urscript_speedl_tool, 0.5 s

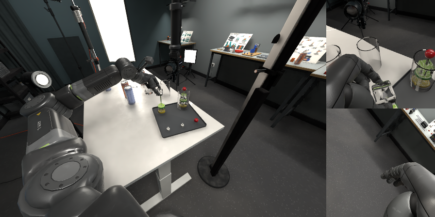R 542 163 -104, 0 100 0, 63 0 77, 96, tips 15 -12 123, 21 106 124, 4 106 125, -13 107 122, -28 104 102. L -37 307 543, 50 87 -7, -14 1 -99, 17, tips 15 -25 124, 15 -69 125, 7 -45 63, -10 -42 56, -22 -42 51. Base. Head 39 36. Camera 463, -3 62 78, 100 4 0

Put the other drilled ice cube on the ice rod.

speedl(in_tool([0.000, -0.001, 0.000, 0.00, 0.00, 0.00]), a=5) # right
rq_move(0) # right
set_thumb([0.000, 0.000, 0.000]) # right
set_index([0.000, 0.000, 0.000]) # right
set_middle([0.000, 0.000, 0.000]) # right
set_ring([0.000, 0.000, 0.000]) # right
set_little([0.000, 0.000, 0.000]) # right
speedl(in_tool([-0.007, 0.001, 0.029, 0.00, 0.00, 0.00]), a=5) # left
rq_move(250) # left
set_thumb([0.000, 0.000, 0.000]) # left
set_index([0.000, 0.000, 0.000]) # left
set_middle([0.000, 0.000, 0.000]) # left
set_ring([0.000, 0.000, 0.000]) # left
set_little([0.000, 0.000, 0.000]) # left
set_base([0.000, 0.000, 0.000])
set_head([0.00, 0.00])
